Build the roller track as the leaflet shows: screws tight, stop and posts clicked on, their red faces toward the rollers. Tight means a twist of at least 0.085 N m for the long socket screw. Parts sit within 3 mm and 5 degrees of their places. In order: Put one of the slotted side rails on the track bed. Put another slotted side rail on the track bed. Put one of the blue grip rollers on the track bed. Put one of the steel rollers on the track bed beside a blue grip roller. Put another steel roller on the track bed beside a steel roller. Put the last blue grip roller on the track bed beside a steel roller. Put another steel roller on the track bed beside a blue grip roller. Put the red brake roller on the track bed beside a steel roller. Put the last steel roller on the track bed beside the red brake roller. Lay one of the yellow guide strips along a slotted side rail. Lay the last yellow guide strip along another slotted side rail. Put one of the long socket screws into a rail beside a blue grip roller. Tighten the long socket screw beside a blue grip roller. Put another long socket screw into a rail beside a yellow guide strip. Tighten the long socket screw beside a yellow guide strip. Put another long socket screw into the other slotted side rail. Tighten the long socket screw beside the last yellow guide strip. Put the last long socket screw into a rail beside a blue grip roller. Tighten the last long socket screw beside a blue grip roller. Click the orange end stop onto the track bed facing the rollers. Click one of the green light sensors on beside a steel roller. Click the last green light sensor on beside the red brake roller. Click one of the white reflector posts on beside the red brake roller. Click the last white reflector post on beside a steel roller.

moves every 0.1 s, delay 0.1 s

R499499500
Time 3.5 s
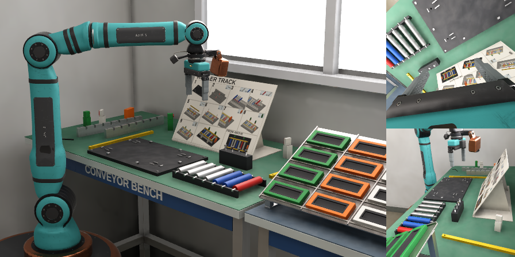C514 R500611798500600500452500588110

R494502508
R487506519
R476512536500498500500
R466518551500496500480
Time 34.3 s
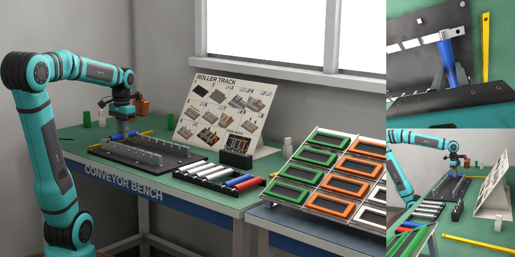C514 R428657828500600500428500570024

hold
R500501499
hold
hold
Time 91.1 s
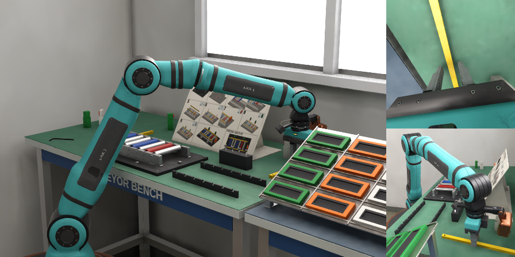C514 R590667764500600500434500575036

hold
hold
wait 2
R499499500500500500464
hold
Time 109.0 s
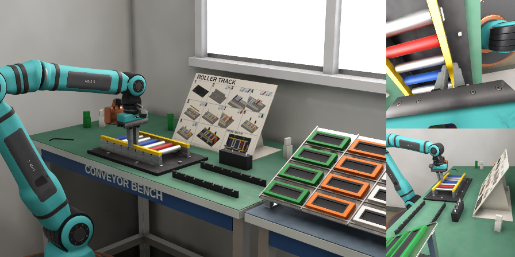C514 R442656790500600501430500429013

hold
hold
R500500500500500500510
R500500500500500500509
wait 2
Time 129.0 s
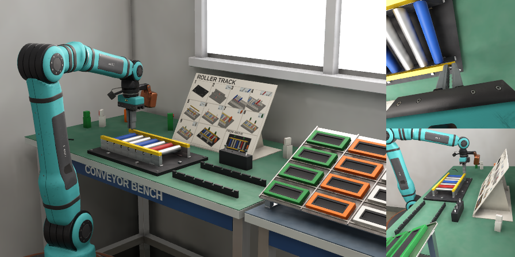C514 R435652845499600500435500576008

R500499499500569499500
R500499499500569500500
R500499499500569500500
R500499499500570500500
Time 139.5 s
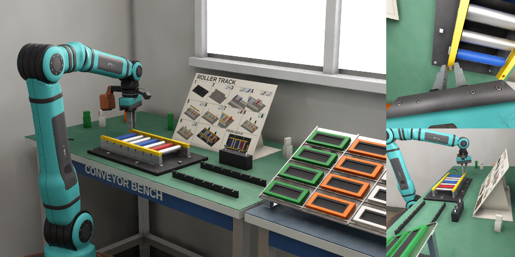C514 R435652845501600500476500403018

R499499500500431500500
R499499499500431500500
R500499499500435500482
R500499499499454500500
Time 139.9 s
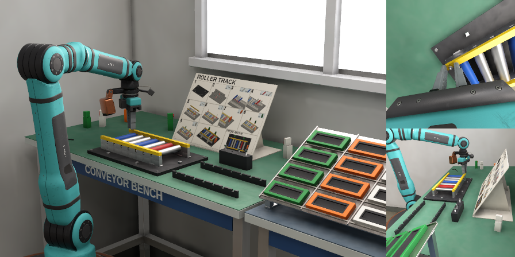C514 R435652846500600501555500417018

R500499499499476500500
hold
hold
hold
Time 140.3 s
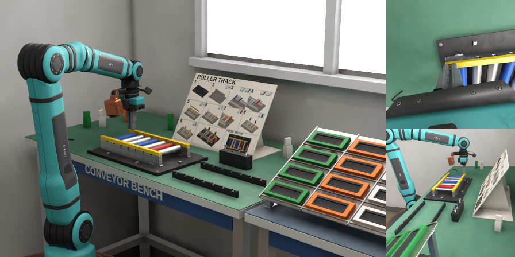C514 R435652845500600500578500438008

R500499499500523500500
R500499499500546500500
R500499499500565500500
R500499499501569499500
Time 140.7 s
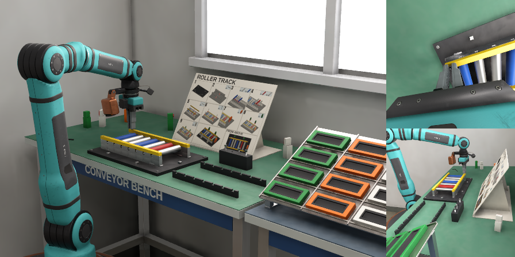C514 R435652845500600500555500417008

R500499499501570499500
R500499499501570500500
R500499499501570500500
R500499499500570500500
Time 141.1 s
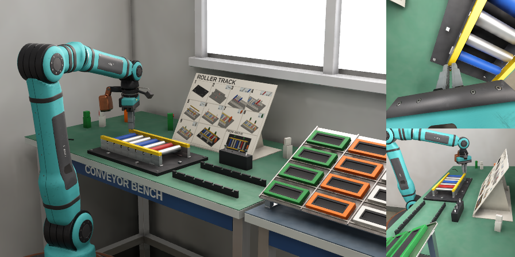C514 R435652846500600500476500403008

R500499499500570500500
R500499499500570500500
R500499499501570499500
R500499499501570499500
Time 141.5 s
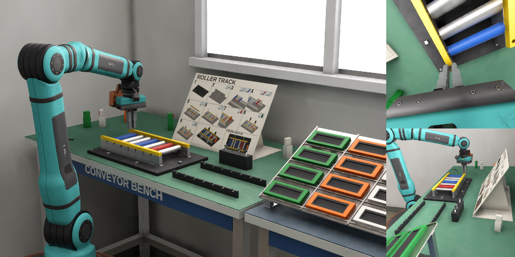C514 R435652846500600500412499453008

R500499499500569499500
R500499499500569500500
R500499499500569500500
R500499499500569499500
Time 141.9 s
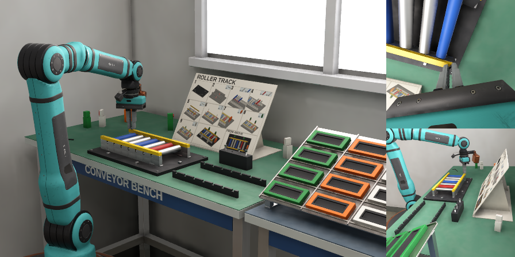C514 R435652846500600500406500533008

R499499499500569499500
R499499499500569499500
R499499499500570500500
R499499499500570500500
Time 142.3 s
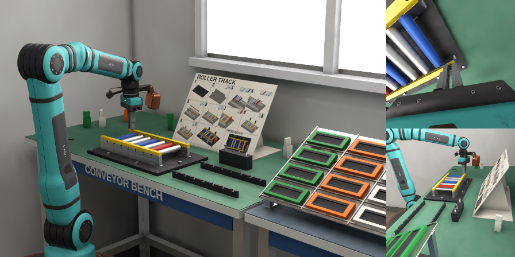C514 R435652846500600500461500592008

R499499499500570500500
R499499499500569500500
R499499499500569500500
R499499499500569500500
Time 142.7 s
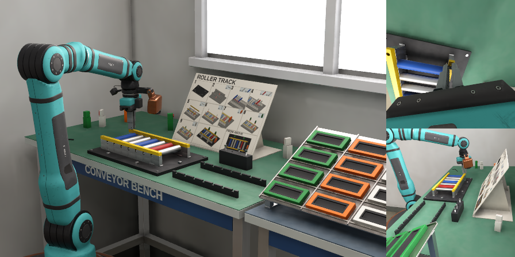C514 R435652846500600500542500591008

R499499499500569500500
R499499499500569501500
R499499499500569501500
R499499499500566501510
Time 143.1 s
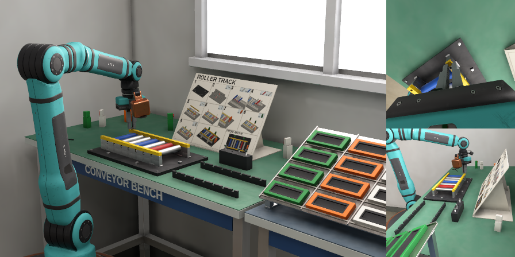C514 R435652845501600500591499540008

R500499499500547500500
hold
hold
R499499500500497501500
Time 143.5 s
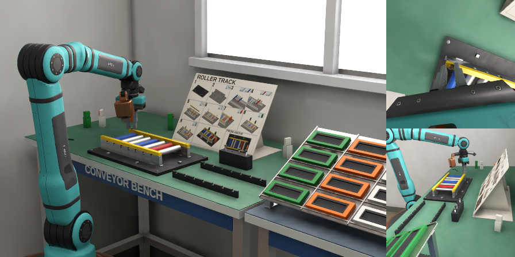C514 R435653845501600500598499480018

R499499499500477501500
R499499499500454500500
R500499499500438500500
R499499499500432500500
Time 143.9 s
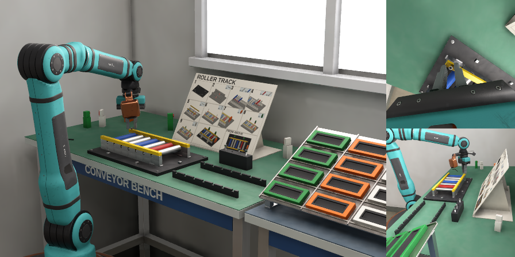C514 R435653845500600500599500511018

R499499500500431500500
R499499499500430500500
R500499499501430499500
R500499499501430499500
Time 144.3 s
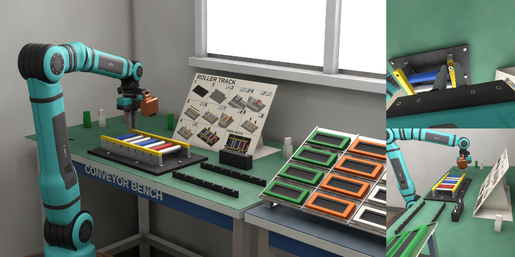C514 R435653846500600499559501581018

R500498499501431500500
R499498499500431500500
R499499499500431500500
R499499499500431499500
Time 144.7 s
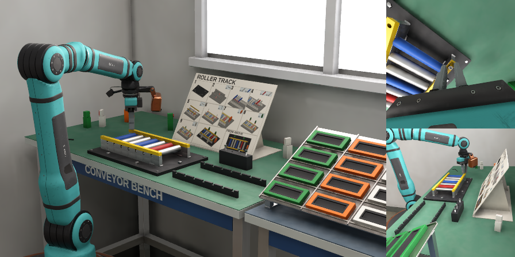C514 R435652846500600500480500598018

R499499499500431500500
R500499499500431500500
R500499499500430500500
R500499499501430500500
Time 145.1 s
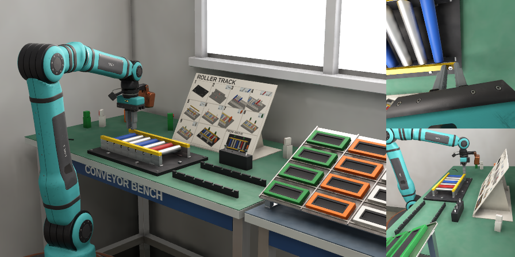C514 R435653846500600500420500560018

R499499499500430500500
R499499499500431500500
R499499499500431500500
R500499499500431500500
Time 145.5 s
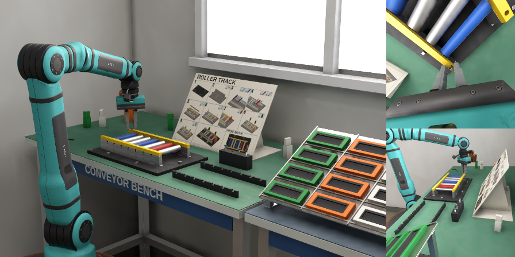C514 R435653846501600500404501471018

R500499499500431500500
R500499499499431500500
R499499499499431500500
R499499499499431500500
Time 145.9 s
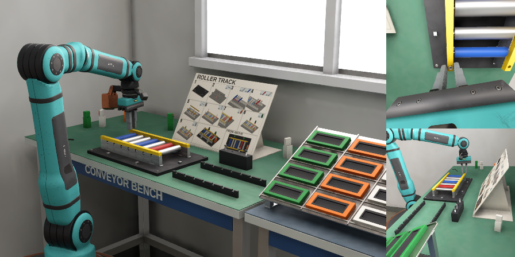C514 R435653845501600500456500410018

R499499500500431500500
R500499500500430500500
R500499499500430500500
R500499499499434500482
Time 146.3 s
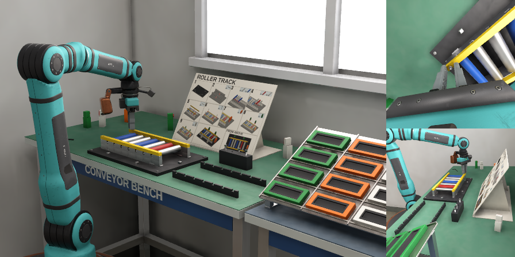C514 R435653846500600501537500407018

R499499499499454500500
hold
R499499499500493500500
hold
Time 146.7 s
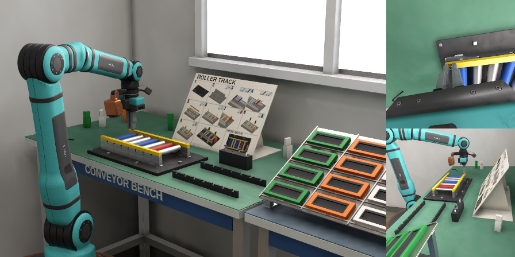C514 R435653846500600500578500437008

hold
R500499499
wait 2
R500499499500523500500
R499499499500546500500
R499499499500564500500
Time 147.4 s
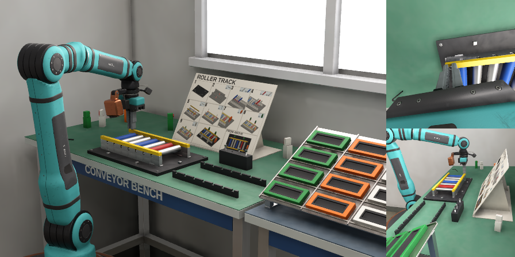C514 R435653846500600500575500434008

R499499499500568500500
R499499499500568500500
R500499499501569500500
R500499499501569500500
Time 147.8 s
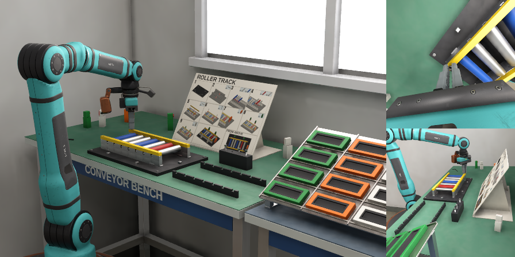C514 R435653846500600500507500400008

R500499499501569500500
R500499499500568500500
R499499499500569500500
R499499499500569500500
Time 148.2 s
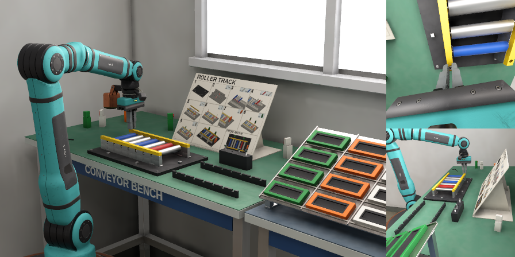C514 R435653846500600500431500427008

R499499499501569499500
R500499499500568499500
R500499499500568499500
R500499499500569500500
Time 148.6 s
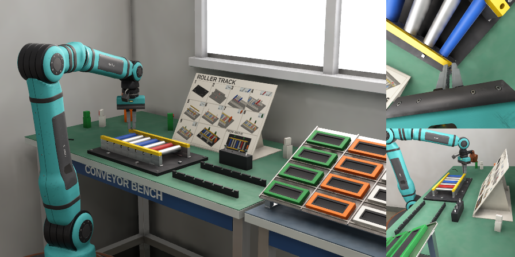C514 R435653846500600500400500501008

R500499499500569500500
R500499499500569499500
R500499499500569499500
R500499499500569499500
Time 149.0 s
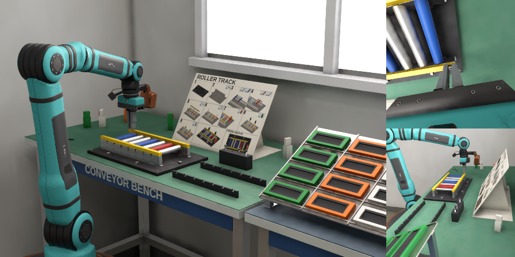C514 R435653846499600500425500567008

R499499499500569500500
R499499499500568500500
R499499499500568500500
R500499499500566500500
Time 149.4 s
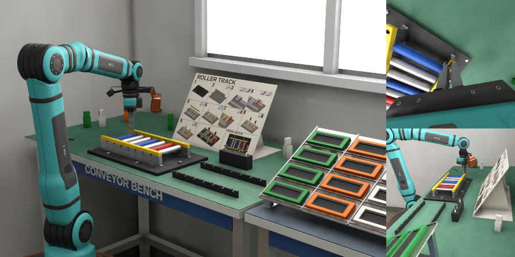C514 R435653846500600500509500600008

R500499499500548500500
R500499499500526500500
R499499499500495500500
hold
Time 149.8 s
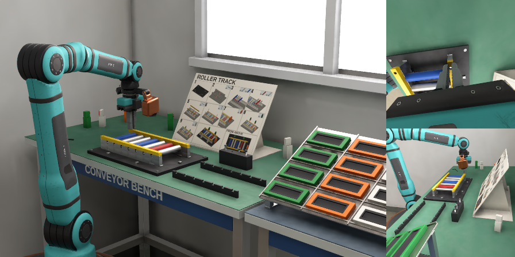C514 R435653846500600501564499577008

hold
hold
hold
R500499499500522500500
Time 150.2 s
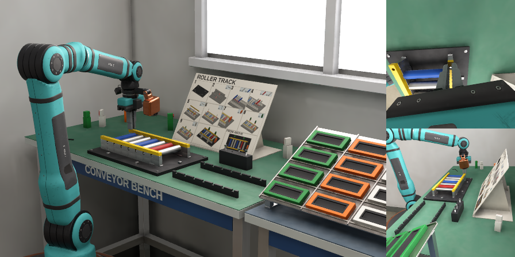C514 R435653846500600501557499582008

R500499499500543500500
R500499499500543500500
R499499499500526500500
hold
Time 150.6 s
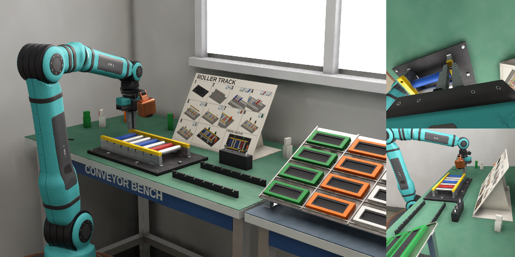C514 R435653845500600501582499558008

hold
hold
R500499499500500500510
R500499499500499500500
